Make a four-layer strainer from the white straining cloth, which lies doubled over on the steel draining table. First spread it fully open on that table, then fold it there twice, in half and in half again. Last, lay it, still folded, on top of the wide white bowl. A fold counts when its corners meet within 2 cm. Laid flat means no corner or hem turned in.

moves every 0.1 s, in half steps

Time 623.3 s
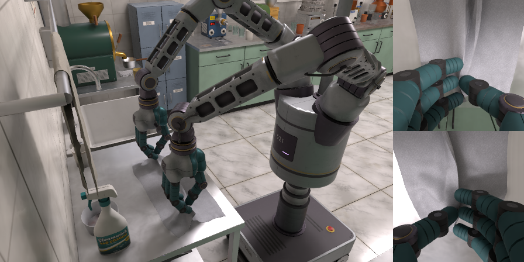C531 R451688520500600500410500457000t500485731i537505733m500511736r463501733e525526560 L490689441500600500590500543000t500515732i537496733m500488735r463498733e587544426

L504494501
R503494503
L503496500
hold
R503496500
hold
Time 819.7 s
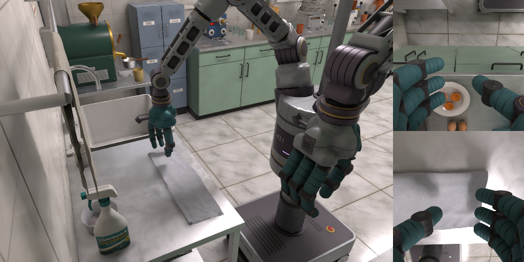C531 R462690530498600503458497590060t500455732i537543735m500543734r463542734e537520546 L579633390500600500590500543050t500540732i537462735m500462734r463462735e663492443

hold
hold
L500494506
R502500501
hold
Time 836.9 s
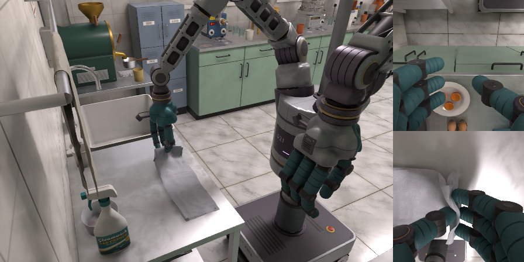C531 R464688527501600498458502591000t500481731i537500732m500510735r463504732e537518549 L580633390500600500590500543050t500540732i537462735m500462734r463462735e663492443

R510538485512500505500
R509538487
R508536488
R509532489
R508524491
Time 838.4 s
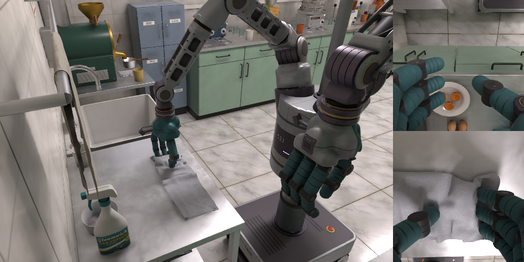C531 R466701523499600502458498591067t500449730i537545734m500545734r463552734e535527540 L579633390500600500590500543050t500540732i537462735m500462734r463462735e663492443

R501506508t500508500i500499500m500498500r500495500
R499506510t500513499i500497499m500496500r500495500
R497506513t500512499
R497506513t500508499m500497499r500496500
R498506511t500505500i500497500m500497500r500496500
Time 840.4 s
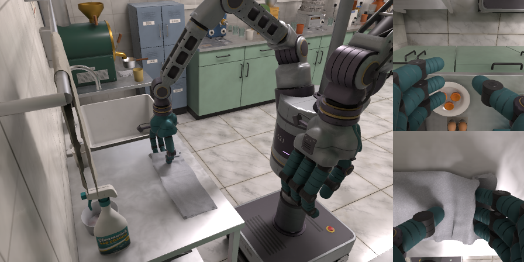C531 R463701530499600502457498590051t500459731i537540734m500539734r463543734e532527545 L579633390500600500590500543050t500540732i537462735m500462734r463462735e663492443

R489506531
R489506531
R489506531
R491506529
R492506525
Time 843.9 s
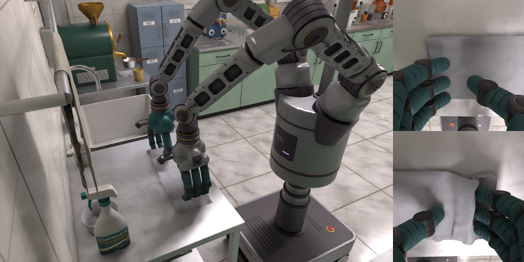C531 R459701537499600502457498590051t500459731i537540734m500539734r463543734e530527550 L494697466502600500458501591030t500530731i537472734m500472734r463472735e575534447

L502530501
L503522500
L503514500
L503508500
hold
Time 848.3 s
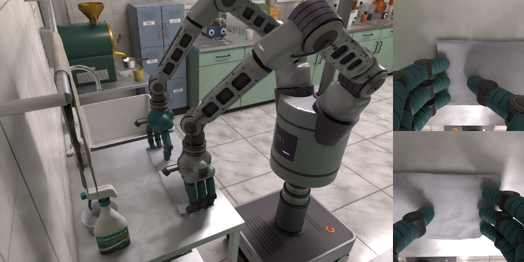C531 R458701540499600501458499591083t500440732i537554734m500551734r463556735e528527552 L499701456500600500458500591030t500531732i537472735m500472735r463472735e578535441

R502502504 L503506497m500495501
R503498503 L503502497i500497500r500493501
R502492501t500503500 L503496497m500496501r500494501
R502484501 L504488498
R503476500 L504476498t500502501i500500501r500498501
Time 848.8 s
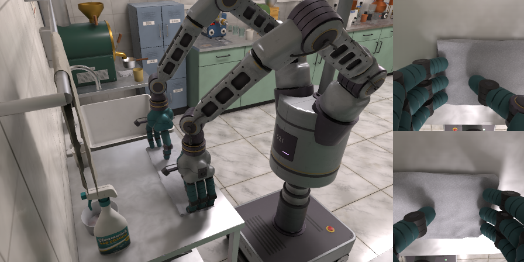C531 R458699540499600503458497591081t500442732i537555734m500551734r463556735e530526551 L499700455500600500458500591037t500534733i537469735m500468736r463466736e578535441

R505466497t500503500i500499500m500499500r500499500 L507464495t500497499i500502499m500502499r500502499
R509456492t500506499i500497500m500497500r500497500 L514450491t500492497i500504499m500505498r500506498
R509452487t500501500i500500501m500501500r500499500 L520446486t500497499i500502499m500504499r500506499e530478487
R510458482t500503500i500498500m500500501r500497500 L524444481t500499500i500501500
R511468478t500499500i500499500m500503500 L530450478501502498500
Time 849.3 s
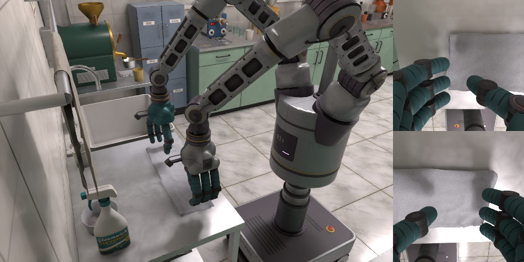C531 R460689537498600503458497591078t500446732i537554735m500551735r463554735e535520550 L503687452499600500458500591030t500530732i537472734m500472735r463472735e586527440

R514480472t500499500m500502500 L537458476501506498500
R517488465 L546464471501514498500
R522492456 L560466467500522497500
R526490449 L570466462500530497500
R526490446 L578468462501536498500e564482466
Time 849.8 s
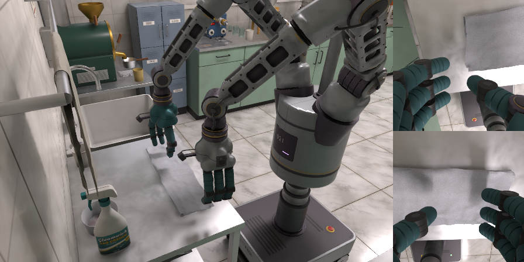C531 R465686526499600503458496591080t500445731i537553734m500553734r463553735e540518544 L517678443499600499476500597030t500531732i537472734m500472735r463472735e600518436

R526492446 L582472460501538498500e567484465
R525496450 L581478462500538497500e565486471
R522496453 L577480466501538496500
R520496459 L576482468501538496500
R518494460 L576484468501538496500
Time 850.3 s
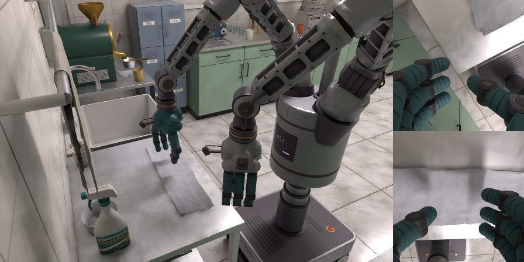C531 R470686513499600504458496591080t500445731i537553734m500553734r463553735e546519537 L537673433499600499512501599030t500531732i537472734m500472735r463472735e620511430

R519496466 L579488467501538496500
R515496471 L579492470500538497500
R513498479 L579494473500538497500
R510498482 L578496475500536497500
R510498485 L576498476500536497500
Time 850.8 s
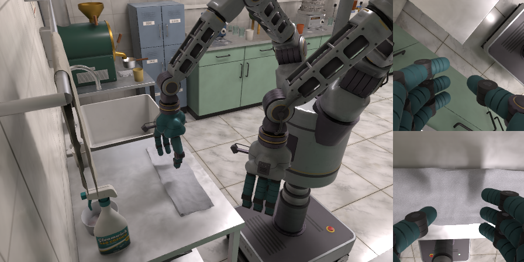C531 R474686505499600504458496591080t500445731i537553734m500553734r463553735e548519533 L557672425498600499546501589030t500531732i537472734m500472735r463472735e636505429

R509498487 L578500477500536497500e548498491
R508500488 L579502479501536496500
R508500488 L579502479501536496500
R506502490 L578506480500536497500
R505502494 L578508483500534497500
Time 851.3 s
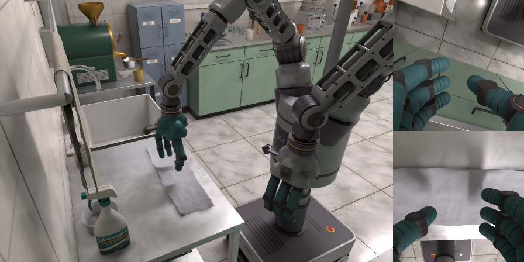C531 R476687502499600504458496590080t500445731i537553734m500553734r463553735e549520530 L578674418499600500574501568030t500531732i537472734m500472735r463472735e650502430

R504502495 L578510486500536497500
R505504497 L578512486500536497500
R504504498 L579516489501536498500
R502502501 L563514491500528497500
L532506496498514499500
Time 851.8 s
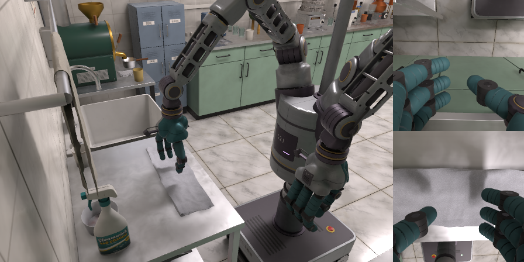C531 R476688500499600503458496590080t500445731i537553734m500553734r463553735e549521529 L596679414499600500591501542030t500531732i537472734m500472735r463472735e660500432

R500498503
hold
hold
hold
L502496504
hold
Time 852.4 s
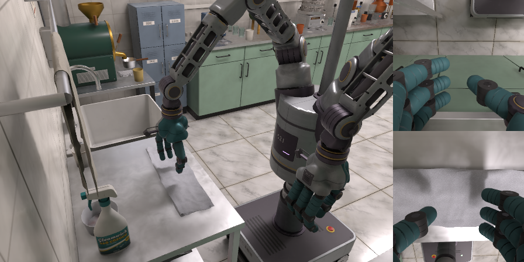C531 R476688500499600503457496590080t500445731i537553734m500553734r463553735e549521529 L596679414500600500591500542030t500531732i537472734m500472735r463472735e660500432

L500494506
hold
L502496504
hold
R500496506t500502500i500498500m500498500r500498500 L497496503500498500500
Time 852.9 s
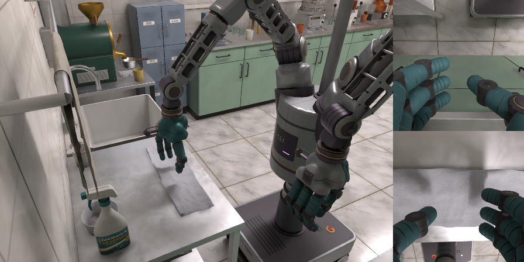C531 R476688501499600503458497590080t500445731i537553734m500553734r463553735e549521529 L596678415500600500591500543030t500531732i537472734m500472735r463472735e660500432

R497496521498500499500t500507500i500492500m500492500r500492500 L474488509500488500500
R489494540496500499500t500511500i500488500m500488500r500488500 L446478517500474500500
R484496552494500498500t500511500i500488500m500488500r500488500 L427474524498468499500e465512485
R484496552494500498500t500511500i500488500m500488500r500488500 L422476525500466500500e461516484
R488496548t500511500i500488500m500488500r500488500 L425484528500466500500e455516485
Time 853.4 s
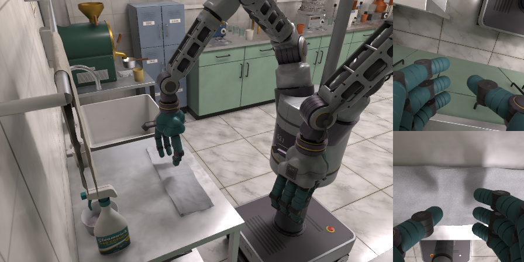C531 R473688511500600500457500590052t500458732i537538735m500537734r463537735e545519537 L581674419501600500577500564030t500531732i537472734m500472735r463472735e654501431

R490496545497500497500t500511500i500488500m500488500r500488500 L425486528502466501500
R490494542496500499500t500510500i500495500m500495500r500495500 L426488531500466503500
R489496543496500499500t500504500i500496500m500496500r500496500 L424490532500468503500
R489496540497500497500t500504500 L423492537499468502500
R487496539t500501500r500497500 L425494538499466502500
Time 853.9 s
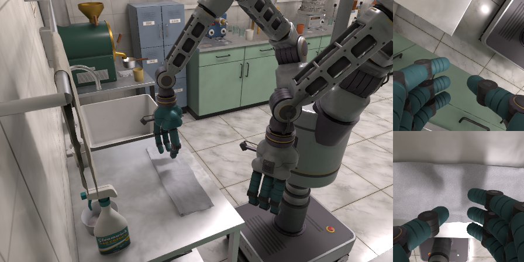C531 R470687521501600497457504590032t500468731i537528735m500528734r463528735e540517547 L561672428501600500553499585030t500531732i537472734m500473735r463472735e640505429

R490498533498502499500r500499500 L423496539497466503500
R492498533t500501500i500499500m500499500r500499500 L425496541499468504500
R492496530t500505499i500497499m500497499r500498499 L422498544500468503500e438522499
R494496529t500500501i500499500m500499500r500500499 L420500547500466503500e433526500
R493500526t500500501i500501500m500501500r500501500 L419506551500464503500e424528505
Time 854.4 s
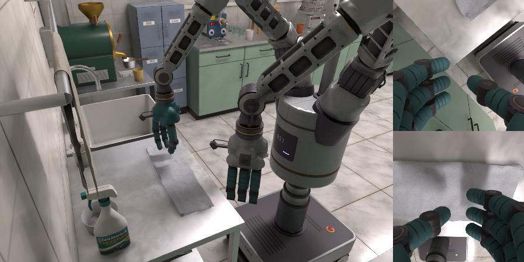C531 R467688529501600496458504591028t500470732i537527734m500526734r463526734e537516552 L540673439501600500523499597030t500531732i537472734m500473735r463472735e623509430

R495500524 L417512555499462504500e420526513
R493500523 L418516558497462503500e416528517
R493502523 L418520561497464503500
R494504522 L417524563499464504500
R496504520 L417528563499464504500
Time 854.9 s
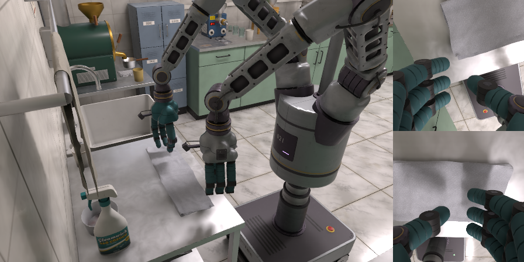C531 R465689534502600496458504591031t500469732i537528734m500528734r463528734e535516555 L518679455502600500487500599030t500531732i537472734m500473735r463472735e601517436

R497504519 L417532563499464504500
R496504517 L419536562499466504500e418544537
R497506516 L429538557499470504500e425546535
R497508513 L437538551499476504500e433542535
R499510507 L449536540498484506500e444538528
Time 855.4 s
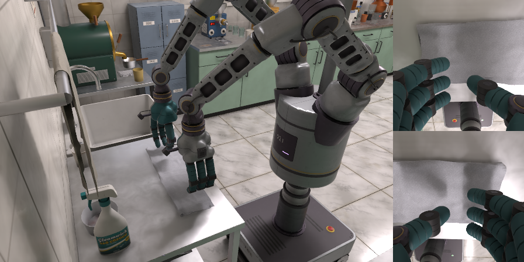C531 R464691538501600496458504591031t500469732i537528734m500528734r463528734e533518557 L498689470503600500460501591030t500531732i537472734m500473735r463472735e580528446

R502512504 L464538530499492507500e456536520
R503520503 L476540522500498506500e465534512
R503528500500500500500 L484540515e471534509
R503530500 L491534508e478530504
R502526501 L499528502e486524498
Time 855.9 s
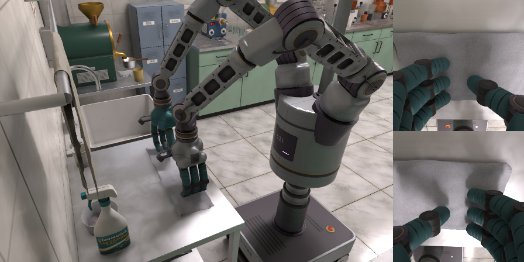C531 R464699539502600496458504591031t500469732i537528734m500528734r463528734e530522556 L492700474501600500458501591030t500531732i537472734m500473735r463472735e571536450

R502516501 L503518500
R503510500 L504508498
L504508498
R501502498
R500502500 Lm500499500
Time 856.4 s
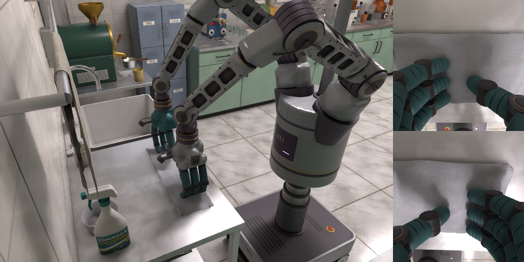C531 R464701539502600496458504591030t500469732i537528734m500528734r463527734e528524556 L492701475500600500458500591029t500530732i537472734m500473734r463473735e570537450

R500502503
R499502507m500500501
R497502513i500501501 Lt500502501
R496502517m500501501r500502501 Lr500499500
R494502522
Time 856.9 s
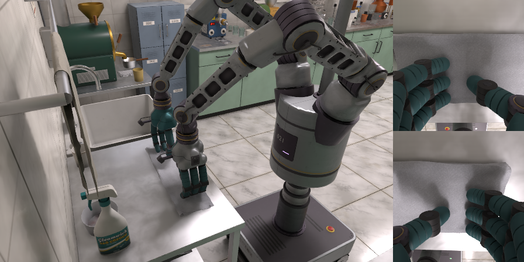C531 R463701541502600496458504591028t500469732i537526734m500525734r463526734e528524557 L492701475500600501458499591029t500530732i537472734m500472734r463473734e571537450

R492502525m500503501r500503501
R489502528i500503502m500504502 Li500500501
R487502534i500504502r500504502
R487502536i500505502m500506502r500505502 L505508497m500499501
R486502541i500507502
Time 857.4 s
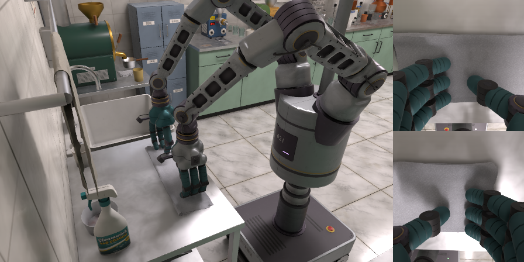C531 R460701548502600496458504591027t500469732i537525734m500525734r463525734e526525561 L492701475499600501458499591030t500531732i537474735m500472734r463473734e571537450

R486502544i500507502m500507502r500507503 Lr500498501
R490502533i500507502m500508502 Li500498501
Rr500508503 Lr500498501
Ri500507502m500507502r500508502 Li500497501
Ri500508502m500505501 Lm500498501r500497501
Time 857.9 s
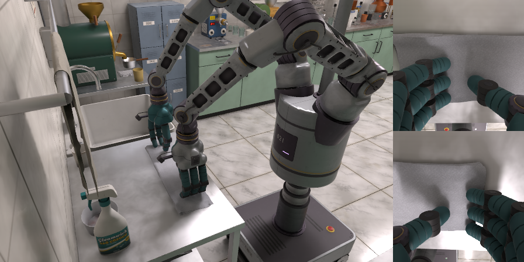C531 R458700552502600496458505591032t500469732i537526734m500529735r463527735e524525565 L492701475499600501458499591030t500532732i537474735m500473734r463473734e571537450

Rm500504501
R502496507i500508502 Lt500499500i500496500
R502486507m500503501 Lm500497501
R502476501m500501500
R502468494t500498500i500500499m500499499r500499499
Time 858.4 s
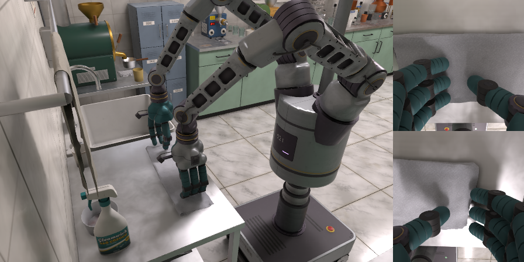C531 R458698553502600496458504591035t500469732i537534736m500532736r463533736e525523565 L492701475500600501458499591030t500531732i537471734m500473735r463472734e571537450

R507464480t500492500i500503499m500504499r500503499 Lt500499500
R512464465503500500500t500491499i500504498m500506499r500505498 Lr500498501
R517464446504500501500 L507510498i500500501
R521462433504500501500t500496500
R524460417506500502500i500501500r500501500
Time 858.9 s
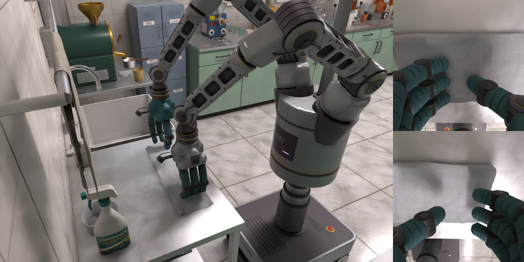C531 R461688541501600497458502591049t500460732i537537734m500538735r463537734e532518559 L492701475500600500458500591029t500530732i537471735m500472735r463472734e570537450

R525460413506498502500
R520472438 Li500501500
R508488475503500500500
Lm500497500
R500498503
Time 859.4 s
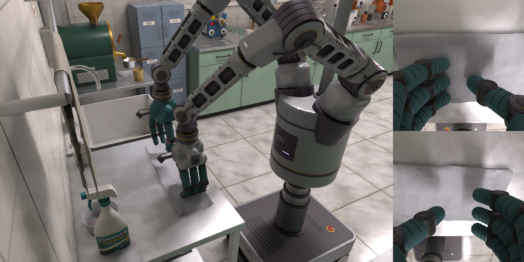C531 R464684530500600501458499591050t500460732i537537734m500538735r463537734e539516549 L492701475500600500458500591030t500530732i537472735m500472734r463472734e570537450

hold
R503496500 Lm500498501
R504498498
R503498497 Lm500499501
hold
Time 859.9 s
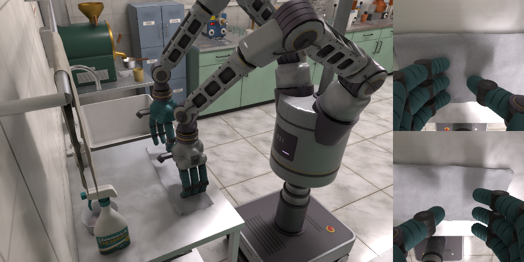C531 R464684530500600500458500591050t500460732i537537734m500538735r463538734e539516549 L492701475500600500458500591031t500530732i537472735m500471735r463472734e570537450

Lm500499501
Lt500501501m500500501
Li500501500
R500498503t500506500i500496500m500495500r500495500 L505504497
R499498510t500511500i500490500m500489500r500490500 L504496498
R497500519t500513500i500489500m500488500r500488500 L504486501r500499501
R496500523497500500500t500513500i500489500m500488500r500488500 L503474505500502500500
R499500526490498499500t500501500i500500501m500499500r500499500 L503464508499510502500t500494500i500505500m500507500r500506500
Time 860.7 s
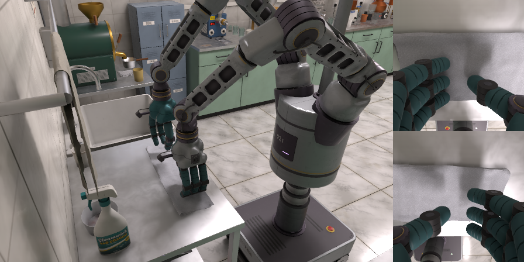C531 R463685533500600500458500591026t500472732i537527734m500526735r463526734e538516552 L492699475500600500458500591031t500531733i537473735m500471735r463470736e572535450

R501502533479498500500t500504499i500498500m500498500r500498500 L508460515500522500500t500493499m500507499r500507499
R501504535470498501500t500504500i500497500m500496500r500496500 L513462519498530499500t500493499i500505500m500507499r500508499
R501504535467500501500i500495500r500495500 L514464520498536499500t500497499i500501500m500503499r500503499e510496488
R500502527467500501500i500495500r500496500 L513470522501538498500t500495498i500503499m500504499r500503499
R501502520472500499500t500503499i500499499 L514476517501538498500t500499500i500501500m500501500r500501500
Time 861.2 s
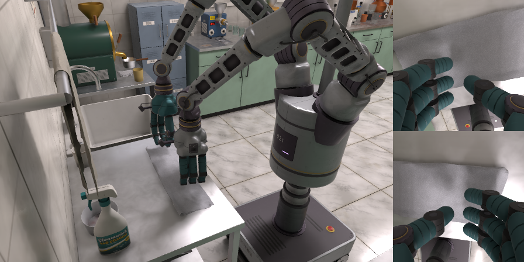C531 R463687540499598478456519588015t500477732i537522735m500521735r463521734e530513579 L495690479499600499484500599017t500524731i537478735m500479735r463478734e576530449

R502500513480500499500t500501500i500498500r500499500 L514486517501538498500t500496499i500502499m500502499r500502499
R500500506 L511492520501536498500t500494498i500503499m500503499r500504499
R503502500t500499500 L510498519501536498500t500500501i500501500m500500501r500501500
R503502497i500499500 L510500519501536498500t500501500m500500501
R501502498 L511498520501536498500t500503502m500499501
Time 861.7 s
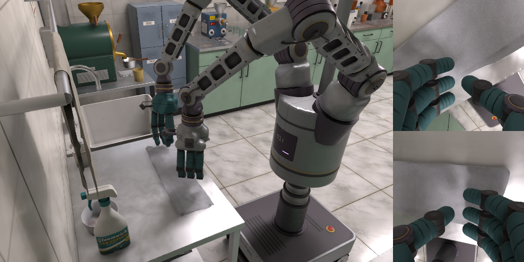C531 R463688541500595470456527586014t500478732i537520735m500520735r463520734e527515589 L497688485500600500519500598012t500521731i537480734m500481735r463481734e577530448

R503502500499500502500 L511498520501536498500e495520488
R503502500 L509498521501536498500e495522488
R503500500 L509500521501536498500e492520491
R503500500 L507500522501536498500e491516495
R503502500 L509500521500536500500e491518495
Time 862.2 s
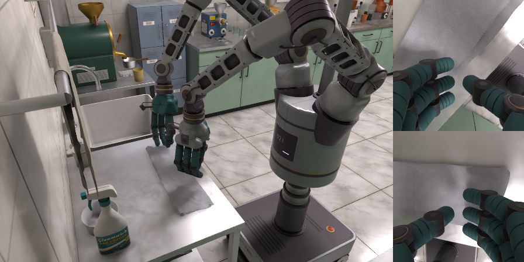C531 R463689541499595469456527585015t500477732i537520735m500520735r463520734e526516590 L499689490501600500551500586014t500523732i537480734m500480735r463481734e576532447

L510502522500536500500e491520495
R503500500 L507504522501536498500e488520495
R503498500 L507506522501534498500e487522497
R503500500 L504506522501536498500
R503502500 L506508521500536500500
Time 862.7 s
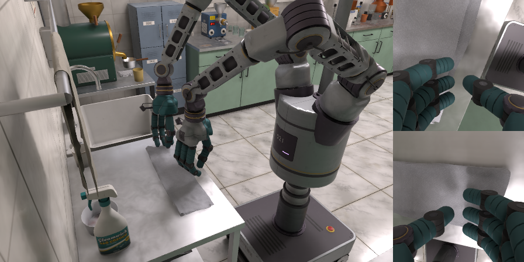C531 R463690542499595469456527585015t500477732i537520735m500520735r463520734e526516590 L500691496501600500577499564014t500523732i537480734m500480735r463481734e574536446

L504508522502536501500
R501500498 L505510525503536500500
L503512521501536498500
R503498500 L501510517500528500500
L502506510500514500500
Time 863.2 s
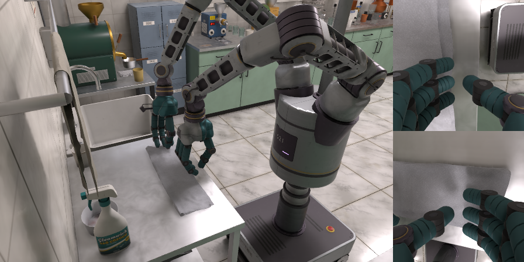C531 R463691542499595469456527585015t500477732i537520735m500520735r463520734e525517590 L501694502502600500593498536014t500523732i537480734m500480735r463481734e571540447

hold
hold
hold
hold
hold
L503496497
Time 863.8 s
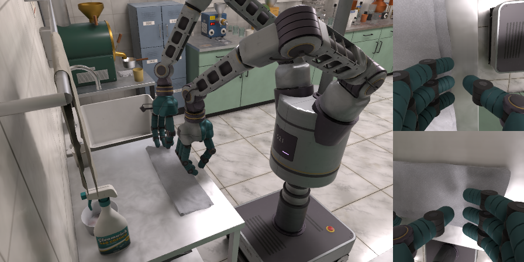C531 R463691542499595469456527585015t500477732i537520735m500520735r463520734e525517590 L501695502502600500594498535014t500523732i537480734m500480735r463481734e571540447

L504496495
hold
hold
hold
R501508498 L504512501
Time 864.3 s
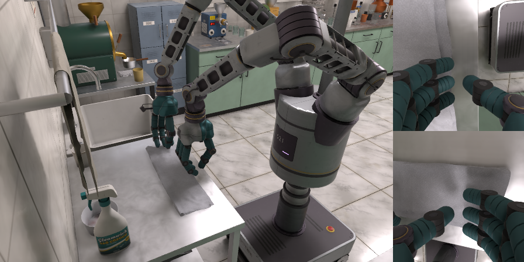C531 R463691542499595469456527585015t500477732i537520735m500520735r463520734e525517590 L501695502502600500594498535014t500523732i537480734m500480735r463481734e571540446

R504520498 L506526502e487526497
R504528498 L506532500
R501524498 L504524498
R503520500 L503518500
R503514500 L503512500
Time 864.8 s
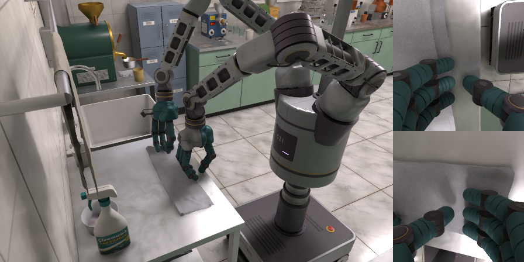C531 R463698541500595469456527585015t500477732i537520735m500520735r463520734e522521589 L501701502502600500594498535012t500523732i537481734m500482734r463481734e568544447

R503506500
Lm500498501
R502500501 Li500499501
R500500503 Lm500497501
R499500507r500502501 L504508501
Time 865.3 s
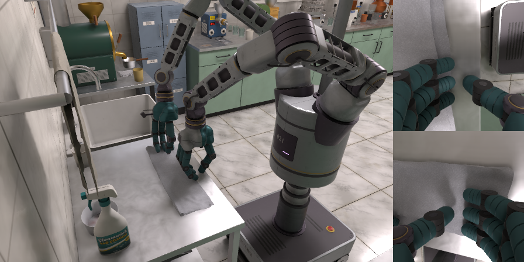C531 R463699542500595469456527585015t500477732i537520735m500520735r463518733e521522589 L501701502502600501594498535012t500522732i537481734m500482734r463481734e569544446

R496498510r500503502
R495498515r500504502 Lm500497501
R495498515 Li500499502
R498498511r500505502 Lm500496502
Li500498502
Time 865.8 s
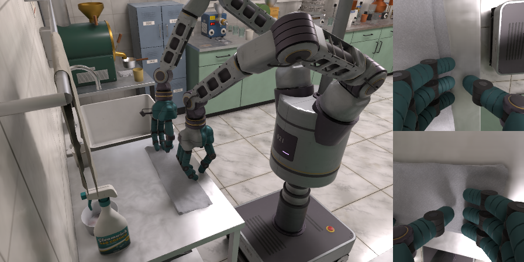C531 R461699545500595469456527586015t500477732i537520735m500520735r463517734e521523591 L501701502501600501594498535013t500522732i537482734m500481734r463481734e569544446

Rr500506502
hold
Rr500507502 Li500496502m500496502
R499500507 Lt500500499
R497500513r500507503
R494502516 Li500495502m500495502
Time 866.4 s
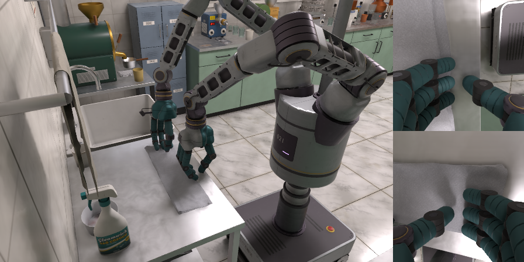C531 R461699546500595469456527586015t500477732i537520735m500520735r463518734e521523592 L501701502501600501594499535013t500522731i537482734m500481734r463481734e569544446

R495502515 Lt500500501
R497502513r500509503 Lt500500501
R498500509 Li500495502
Rr500511504 Li500494502
Rr500511504
R500496503r500512504
